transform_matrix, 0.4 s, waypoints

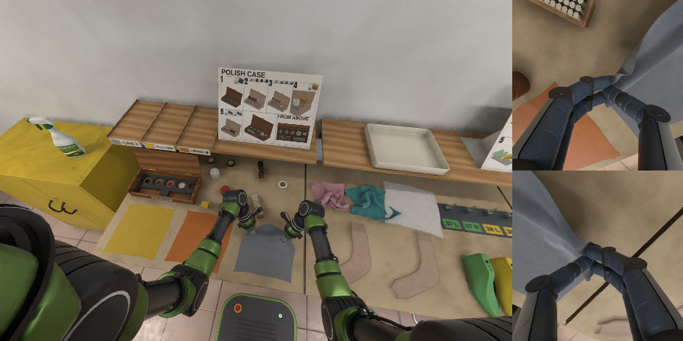R 449 -99 873, 15 0 -99, 72 -68 11, 0, tips 0 -15 143, 12 -5 143, -12 -4 144. L 457 100 874, 15 0 -99, -73 -68 -11, 0, tips 0 16 143, 12 6 143, -12 6 143. Base. Camera 108 11 1811, 59 9 -80, 14 -99 0
right matrix: 0.676 0.721 0.151 0.449 0.729 -0.684 0.002 -0.099 0.105 0.108 -0.989 0.873; gripper: 0.000; thumb: 0.000 -0.015 0.143; index: 0.012 -0.005 0.143; middle: -0.012 -0.004 0.144
left matrix: 0.672 -0.725 0.149 0.457 -0.733 -0.680 0.002 0.100 0.100 -0.110 -0.989 0.874; gripper: 0.000; thumb: 0.000 0.016 0.143; index: 0.012 0.006 0.143; middle: -0.012 0.006 0.143
base: 0.000 0.000 0.000

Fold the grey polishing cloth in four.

right matrix: 0.640 0.707 0.303 0.424 0.741 -0.672 0.003 -0.098 0.206 0.222 -0.953 0.888; thumb: 0.000 0.004 0.133; index: 0.012 -0.018 0.135; middle: -0.012 -0.018 0.135
left matrix: 0.636 -0.708 0.306 0.427 -0.744 -0.668 0.000 0.101 0.204 -0.227 -0.952 0.889; thumb: 0.000 -0.002 0.135; index: 0.012 0.018 0.135; middle: -0.012 0.019 0.135
base: 0.000 -0.001 0.000
